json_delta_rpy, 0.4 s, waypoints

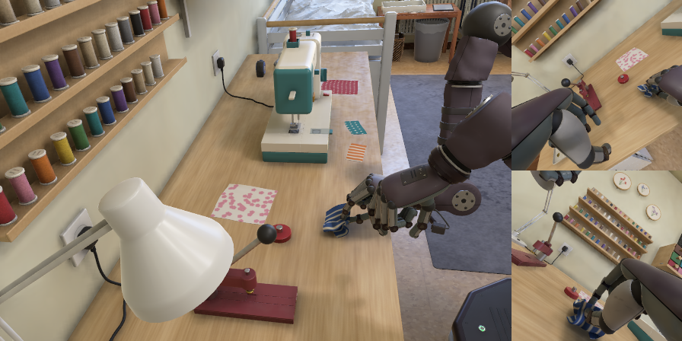R 658 87 51, 78 3 -63, 62 2 78, 0, tips 15 26 140, 17 41 141, 7 38 65, -9 37 57, -23 35 52. L 568 259 165, 0 0 -100, -100 0 0, 20, tips 15 -16 140, 15 -67 140, 6 -35 80, -9 -32 70, -22 -32 62. Camera 677 841 674, 20 -81 -55, -98 -19 -8

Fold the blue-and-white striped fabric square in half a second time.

{"right": {"position": {"x": -6.3, "y": 0.8, "z": -2.0}, "rotation": {"roll": -0.1, "pitch": 0.9, "yaw": 0.0}, "thumb": {"thumb_x": 0.7, "thumb_y": 10.4, "thumb_z": -2.3}, "index": {"index_x": 1.1, "index_y": -9.5, "index_z": -4.6}, "middle": {"middle_x": 0.0, "middle_y": 0.0, "middle_z": -0.2}, "ring": {"ring_x": 0.0, "ring_y": 0.0, "ring_z": -0.1}, "little": {"little_x": -0.2, "little_y": -0.6, "little_z": 0.0}}, "left": {"position": {"x": -0.4, "y": 0.2, "z": 0.1}, "rotation": {"roll": 0.1, "pitch": 0.2, "yaw": -0.6}, "thumb": {"thumb_x": 0.1, "thumb_y": 0.1, "thumb_z": 0.0}, "index": {"index_x": -0.1, "index_y": 0.3, "index_z": 0.0}, "middle": {"middle_x": 0.0, "middle_y": 0.0, "middle_z": 0.1}, "ring": {"ring_x": -0.1, "ring_y": -0.3, "ring_z": 0.0}}}
